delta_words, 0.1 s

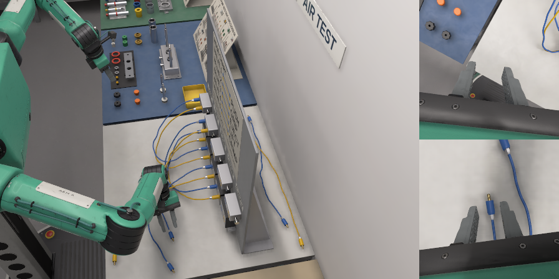R -143 1291 705, 19 88 -43, -92 0 -40, 32. L -392 1032 1230, 23 96 13, 52 -1 -86, 40. Base. Camera 1355, 0 76 65, 100 0 0

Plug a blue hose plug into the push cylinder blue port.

R down 3 tipaway 0 L right 0 B500500500
